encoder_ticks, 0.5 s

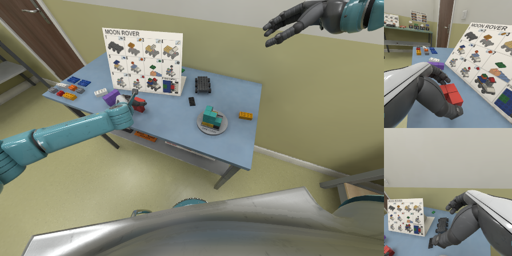R joints 63 81 -31 124 80 -55 87, 498 -277 380, 32 73 -60, 92 -39 0, 68, tips 15 5 125, 21 88 126, 4 88 126. L joints 68 40 -86 101 4 -72 154, 621 180 87, 64 -42 -64, -55 -84 0, 64, tips 15 -8 124, 21 -86 125, 4 -87 126. Torso joints 304. Base. Camera 139 -11 527, 55 -8 -83, -15 -99 0
2763,2969,1700,3457,2959,1417,3035,68,15,5,125,21,88,126,4,88,126,2820,2498,1068,3201,2095,1232,3802,64,15,-8,124,21,-86,125,4,-87,126,304,0,0,2048

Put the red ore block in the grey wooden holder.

2763,2969,1700,3457,2959,1417,3034,68,15,5,125,21,89,126,4,88,126,2804,2478,1081,3169,2082,1245,3796,47,15,-16,124,21,-77,125,4,-78,126,304,0,0,2048
